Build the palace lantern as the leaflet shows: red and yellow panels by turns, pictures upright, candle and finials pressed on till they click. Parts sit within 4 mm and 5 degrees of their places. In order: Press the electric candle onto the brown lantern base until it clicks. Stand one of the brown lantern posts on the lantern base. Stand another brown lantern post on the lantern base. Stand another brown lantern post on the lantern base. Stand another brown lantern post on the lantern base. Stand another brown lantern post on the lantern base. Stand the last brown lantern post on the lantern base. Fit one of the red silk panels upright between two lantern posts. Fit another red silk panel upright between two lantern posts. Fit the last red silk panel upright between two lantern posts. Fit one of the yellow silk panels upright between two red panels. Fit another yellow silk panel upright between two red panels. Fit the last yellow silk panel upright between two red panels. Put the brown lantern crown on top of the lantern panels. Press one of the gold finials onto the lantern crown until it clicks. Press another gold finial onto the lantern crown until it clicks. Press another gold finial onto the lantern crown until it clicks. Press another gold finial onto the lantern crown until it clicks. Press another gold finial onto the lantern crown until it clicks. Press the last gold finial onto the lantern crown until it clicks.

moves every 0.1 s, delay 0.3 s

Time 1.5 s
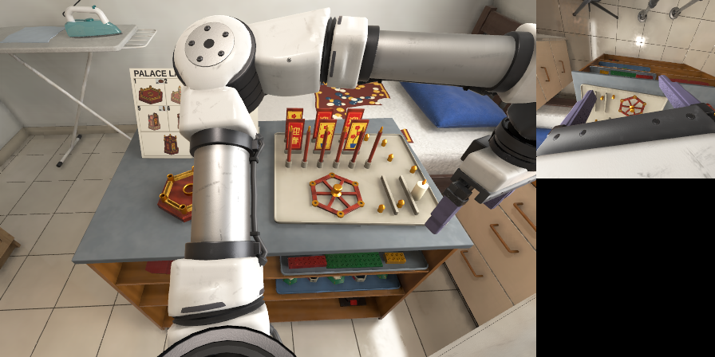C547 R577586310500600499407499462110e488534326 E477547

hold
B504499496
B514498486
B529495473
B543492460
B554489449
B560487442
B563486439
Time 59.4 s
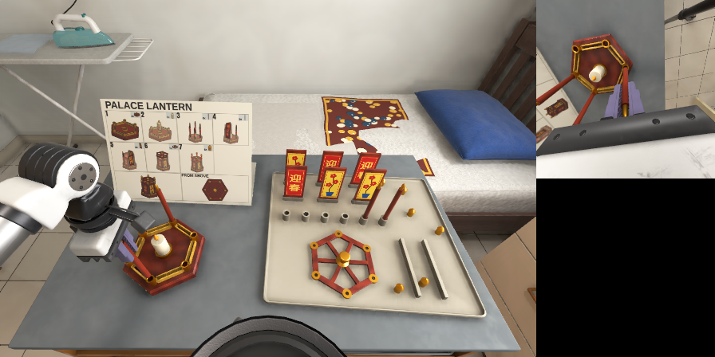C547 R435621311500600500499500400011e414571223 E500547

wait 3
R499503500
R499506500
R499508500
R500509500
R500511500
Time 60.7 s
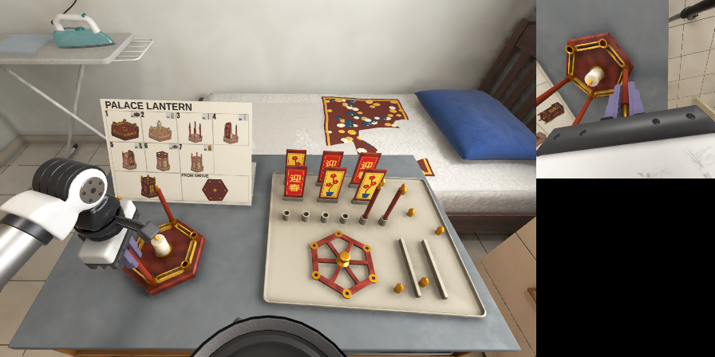C547 R434627311500600500499500400011e414575223 E500547

R500501500
hold
hold
R500501500499500500515
hold
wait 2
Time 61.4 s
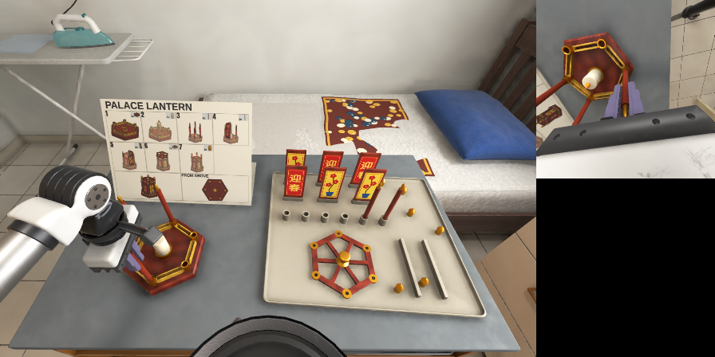C547 R434630311500600500499500400011e414576223 E500547

hold
hold
R500493500
R500480500
R500467500e500487502
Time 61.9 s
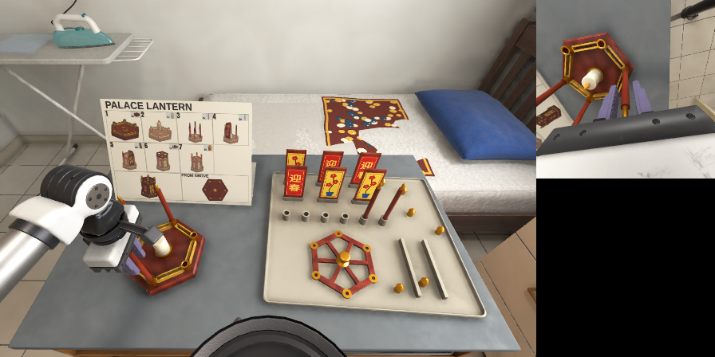C547 R434630311500600500499500400026e414576223 E500547

R501459500
R504458501500500500504
R511461504e502466506
R524469509e502462512
R539479514e500467522
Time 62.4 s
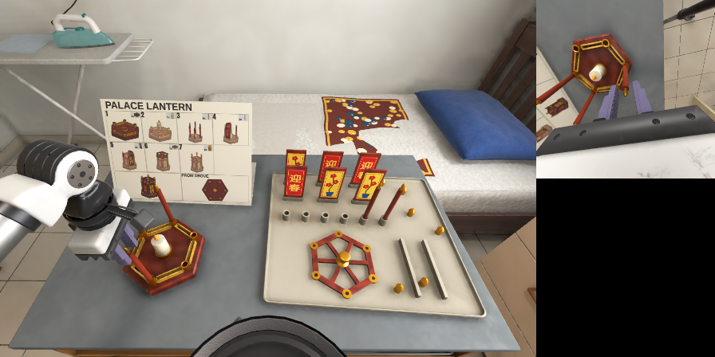C547 R435617311500600500499500400026e414571224 E500547

R550489517e498477533
R554496519
R554499519
R555500519501500499500e499493549
R555499518e502495552
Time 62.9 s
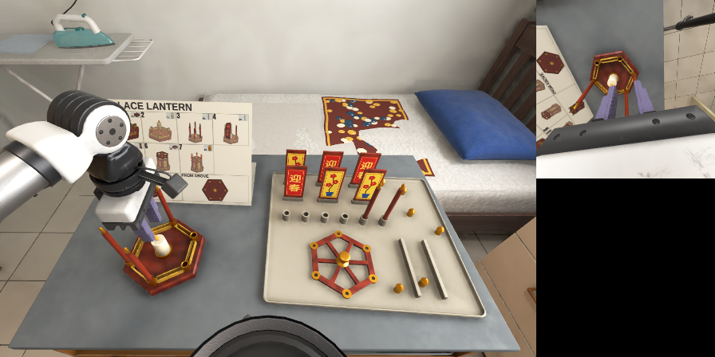C547 R451605317500600499499499400030e414556233 E500547

R555499518
R555499518
R555499519
R555499519e519492559
R554500519e522496558
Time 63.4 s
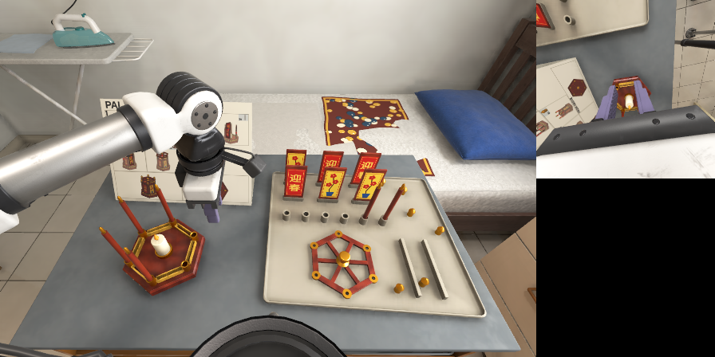C547 R479604326500600500499500400030e415550258 E500547

R554500519e525504559
R555499518e529508559
R555499518e534505555
R555499518
R555499518
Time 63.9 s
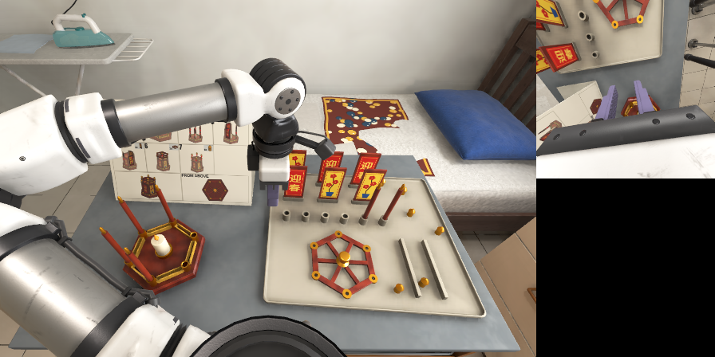C547 R507604335500600499499499400030e426546288 E500547

R555498518e543502542
R554499518e544514542
R554500519
R555500519
R555500518
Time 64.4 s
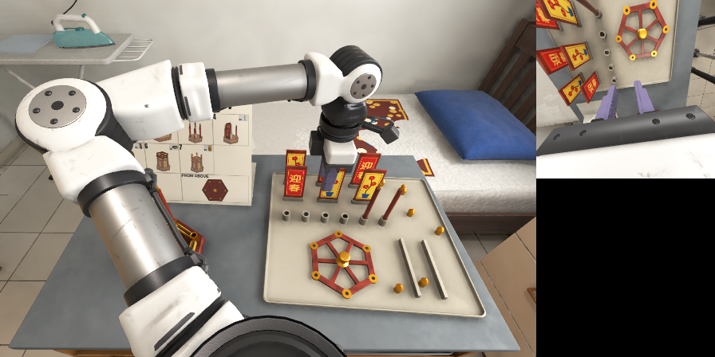C547 R535604344500600499499499400030e447546314 E500547

R552504517501500499500
R547511516
R535519513
R521526508
R508523503
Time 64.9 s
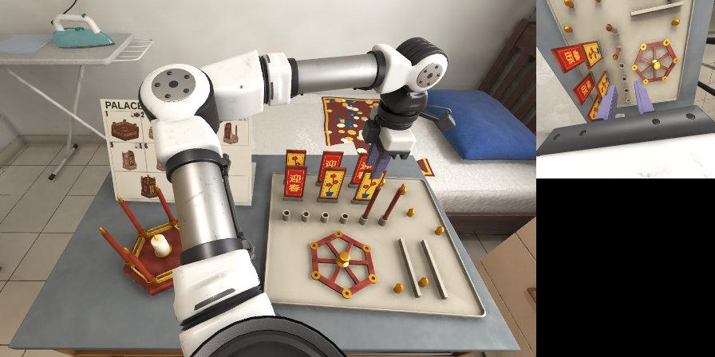C547 R562605353500600499499499400030e472549329 E500547

R502513501
hold
hold
hold
hold
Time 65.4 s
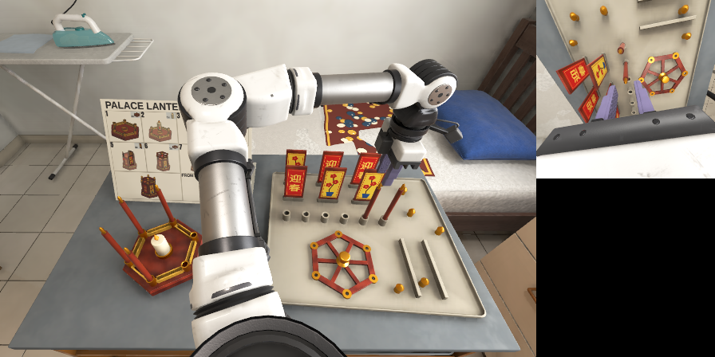C547 R570614355500600500499500400030e482554333 E500547

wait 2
R499510500
R499521500
R499531500
R500534500
R500533500
R500529500
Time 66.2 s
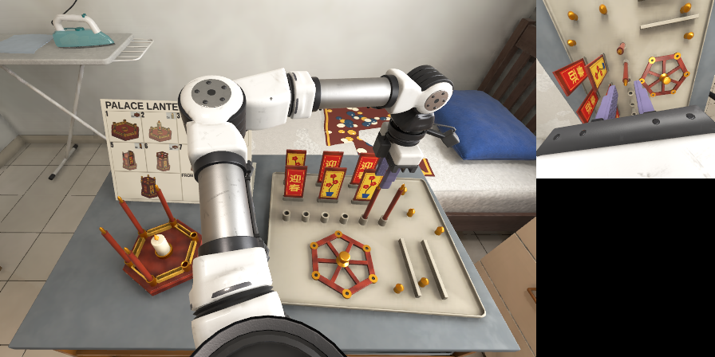C547 R569618356500600500499500400030e481555334 E500547

R500522500
R500516500
R500508500
hold
hold
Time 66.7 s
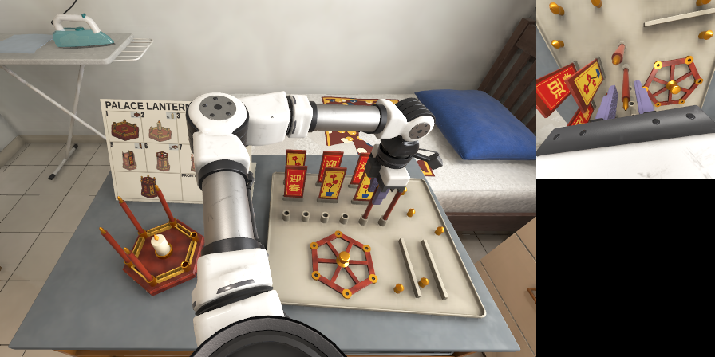C547 R569633355500600500499500400030e481563335 E500547

R500500500500500500470
hold
hold
hold
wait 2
R500494500
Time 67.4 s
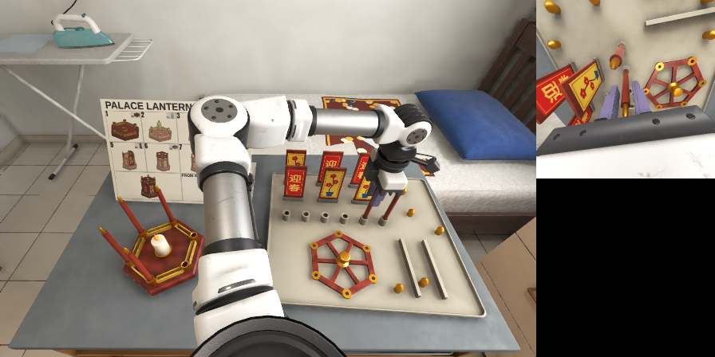C547 R569635355500600500499500400016e482564336 E500547

R500483500
R499471500
R498464500
R490465499
R476469497
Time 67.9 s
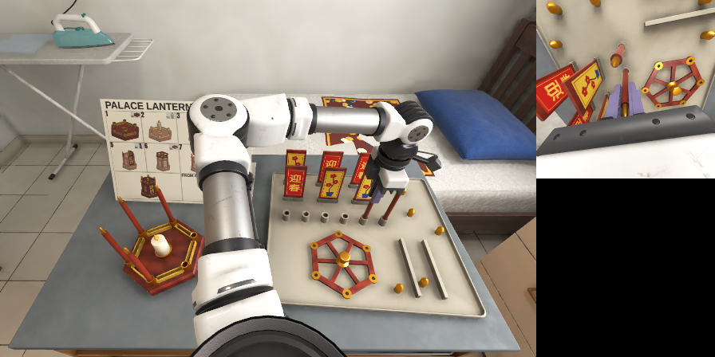C547 R569632355500600500499500400011e481562335 E500547

R461478494
R449486492
R447493492
R451497494
R465498495
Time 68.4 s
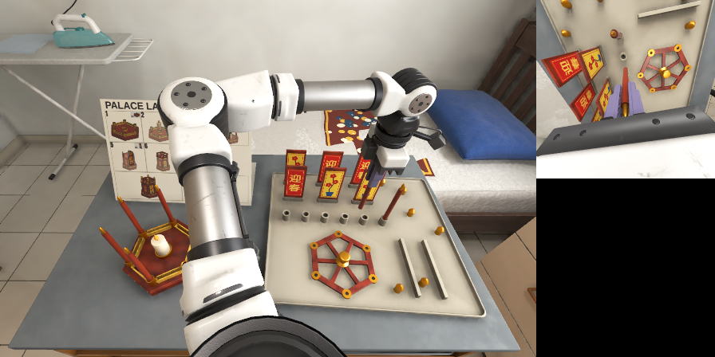C547 R561616354500600500499500400011e473554331 E500547

R483500497
R496500499
hold
hold
hold
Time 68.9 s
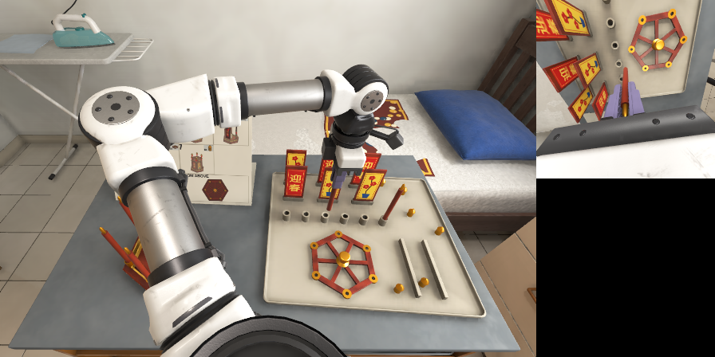C547 R541614352501600500499500400011e455553322 E500547

R484499498
R466498495
R451497493
R445498492e458507466
R442498492
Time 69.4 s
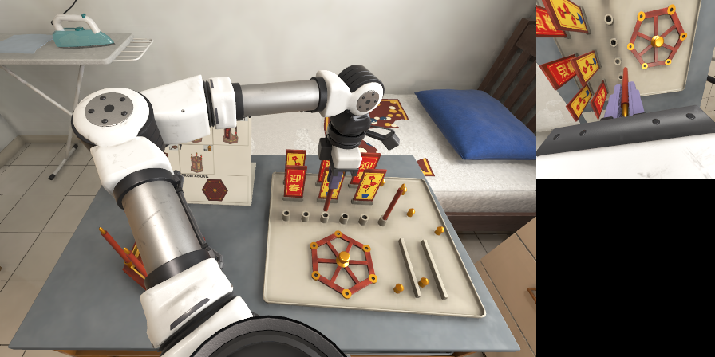C547 R536614351500600500499500400011e453553321 E500547

R441498492
R442497491
R442497491
R442497491499500501500
R442497492
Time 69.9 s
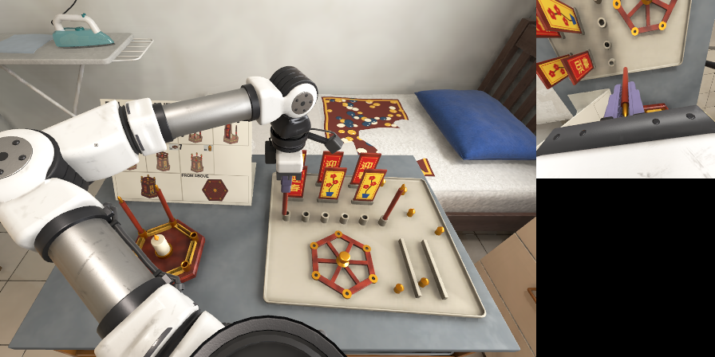C547 R509613347501600500499500400011e432555303 E500547

R442498492
R441498491
R441499491
R443502492
R451511493
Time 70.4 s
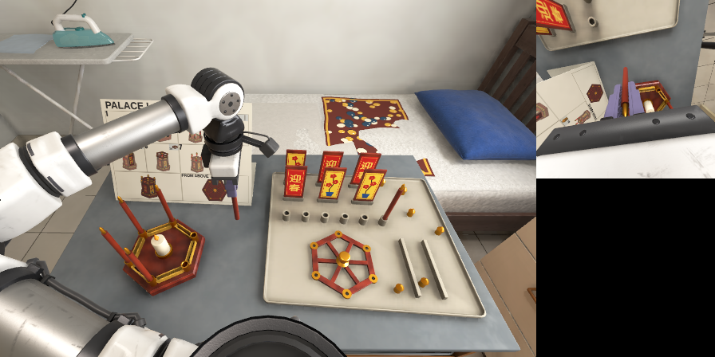C547 R479611343501600500499500400011e418558280 E500547

R461519494
R477524497
R491524499
R499516500
R500507500
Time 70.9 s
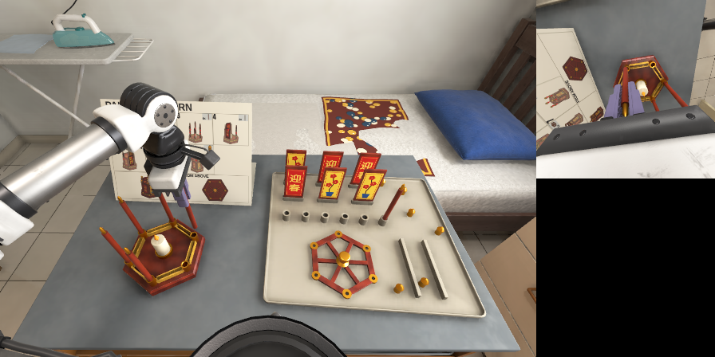C547 R455616340501600500499500400011e412564261 E500547

hold
hold
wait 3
R500503500
R499506500
R499508500
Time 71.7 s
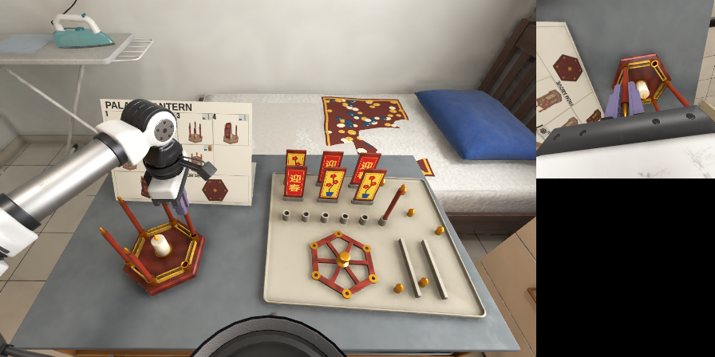C547 R454622340500600500499500400011e412567260 E500547

R499508500
R500511500
R500513500
R500513500
R500511500
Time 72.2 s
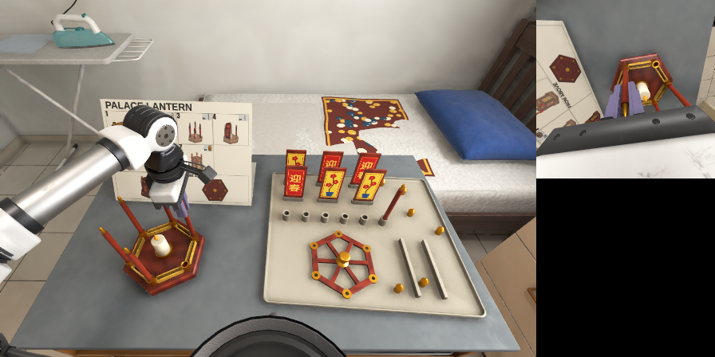C547 R454625340500600500499500400011e412569259 E500547

R500507500
hold
hold
R500502500500500500515
hold
hold
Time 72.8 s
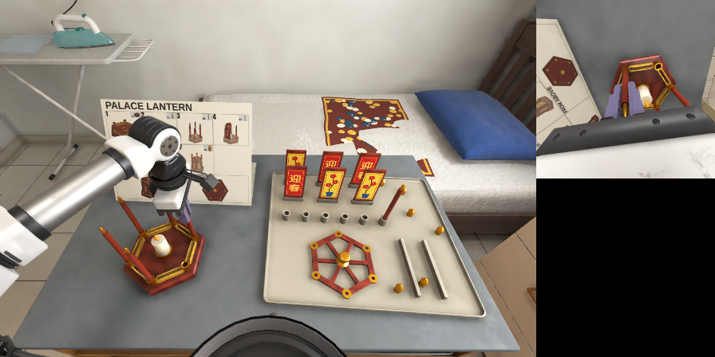C547 R454630340500600500499500400011e411571260 E500547

hold
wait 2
R500492500
R500480500
R500467500
R500459500
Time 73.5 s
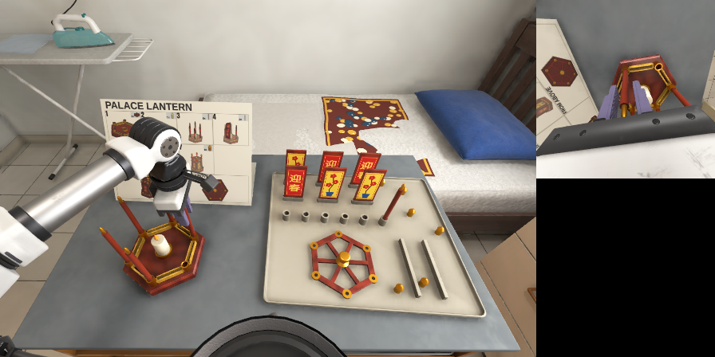C547 R454630340500600500499500400026e411571259 E500547

R505457500500500500504
R512461502
R525470504
R540480505
R552489506
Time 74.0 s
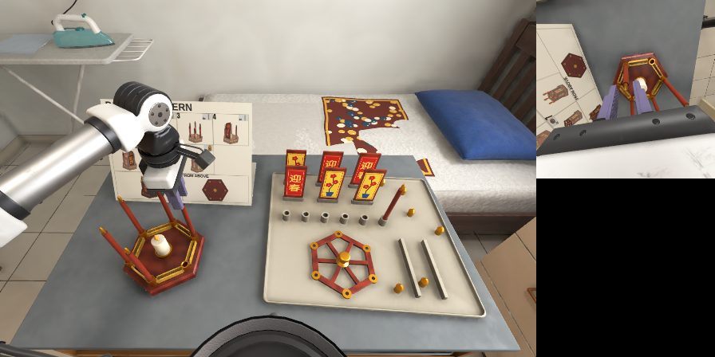C547 R455612340500600500499500400028e412563260 E500547

R556495507
R557498507
R557500507
R558500507
R558500507
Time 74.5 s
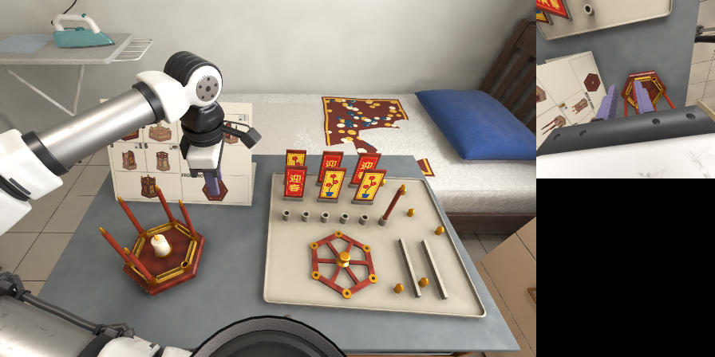C547 R477605342500600500499500400030e417555273 E500547

R557499508
R557499507
R557499507
R558499507
R557499507
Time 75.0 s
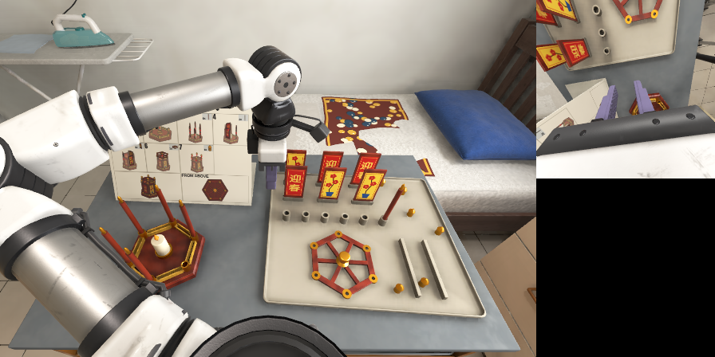C547 R506604346500600499499499400030e429549295 E500547

R557499507
R557499507
R557499507501500499500e545508533
R557499507e546516533
R557499507e549513529
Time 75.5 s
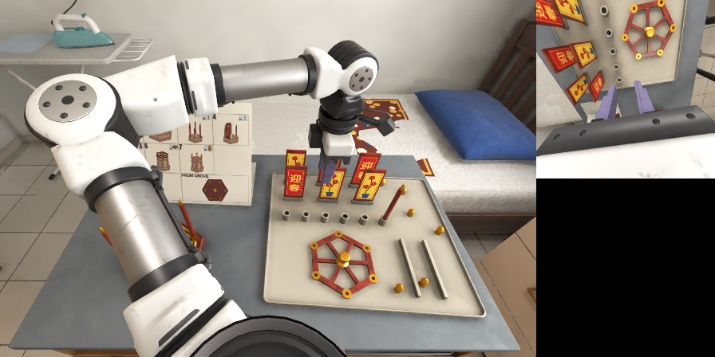C547 R535604349499600499499499400030e449545315 E500547

R557499507
R557501506
R554505506
R550512506
R538519505
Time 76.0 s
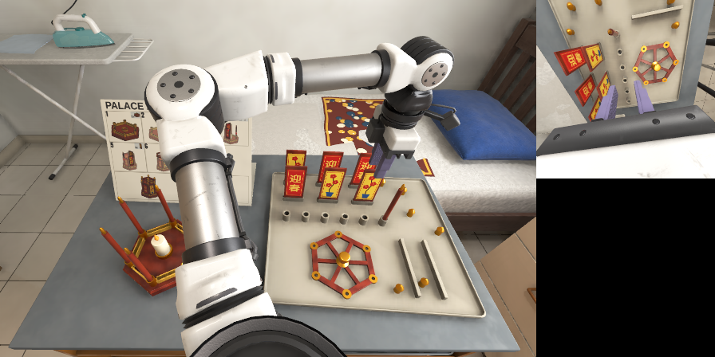C547 R564604352500600500499500400030e473549330 E500547

R522525503
R508523502
R501514501
hold
hold
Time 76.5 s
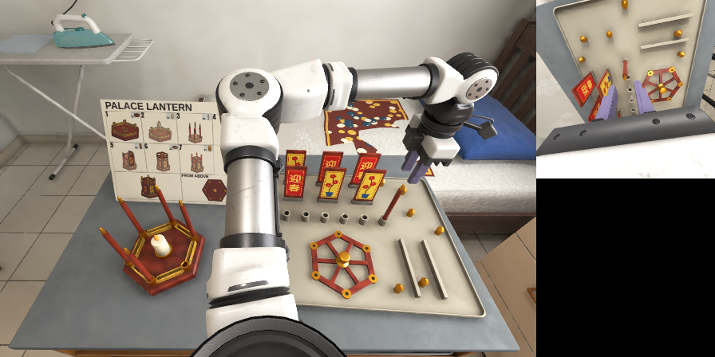C547 R583612354499600500499500400030e494553335 E500547

hold
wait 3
R500510501
R500520501
R500531500
R500534500
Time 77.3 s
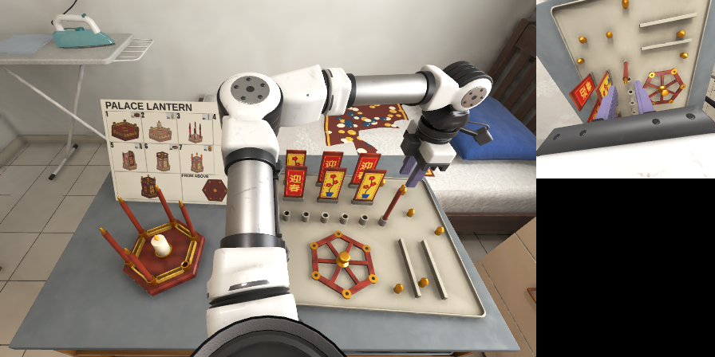C547 R583614355500600500499500400030e494555336 E500547

R500533500
R500528500
R500522500
R500516500
R500508500
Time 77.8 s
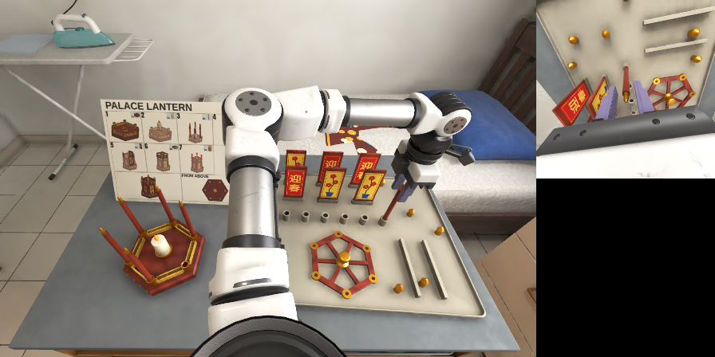C547 R583630355500600500499500400030e495561337 E500547

hold
R500500500
R500500500500500500470
hold
hold
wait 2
